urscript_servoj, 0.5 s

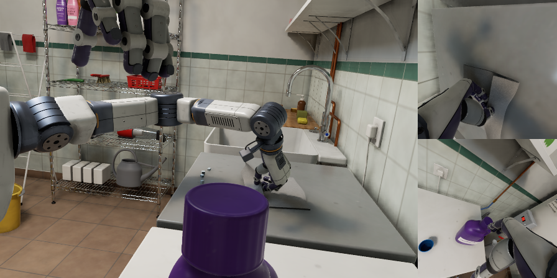R joints 125 0 -73 63 -99 104 -119, 538 72 1220, 0 0 -100, 100 0 0, 96, tips 15 -12 123, 21 106 124, 4 106 125, -13 107 122, -28 104 102. L joints -36 93 39 87 65 -96 -5, 369 677 888, -66 35 -67, -75 -27 60, 1, tips 17 -39 123, 20 -55 125, 4 -55 124, -12 -50 122, -27 -52 110. Torso joints 555. Base. Camera 803 -118 1228, -60 76 -24, 77 63 7
servoj([2.1855, 0.0042, -1.2828, 1.1009, -1.7321, 1.8122, -2.0689]) # right
rq_move(0) # right
set_thumb([0.015, -0.012, 0.123]) # right
set_index([0.021, 0.106, 0.124]) # right
set_middle([0.004, 0.106, 0.125]) # right
set_ring([-0.013, 0.107, 0.122]) # right
set_little([-0.028, 0.104, 0.102]) # right
servoj([-0.6338, 1.6202, 0.6830, 1.5104, 1.1427, -1.6736, -0.0845]) # left
rq_move(252) # left
set_thumb([0.017, -0.039, 0.123]) # left
set_index([0.020, -0.055, 0.125]) # left
set_middle([0.004, -0.055, 0.124]) # left
set_ring([-0.012, -0.050, 0.122]) # left
set_little([-0.027, -0.052, 0.110]) # left
set_torso([0.555])
set_base([0.000, 0.000, 0.0000])

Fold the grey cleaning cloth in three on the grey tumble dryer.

servoj([-0.6361, 1.6247, 0.6802, 1.5102, 1.1415, -1.6754, -0.0821]) # left
rq_move(255) # left
set_thumb([0.018, -0.057, 0.115]) # left
set_index([0.020, -0.045, 0.121]) # left
set_middle([0.005, -0.050, 0.122]) # left
set_base([0.000, 0.000, -0.0002])
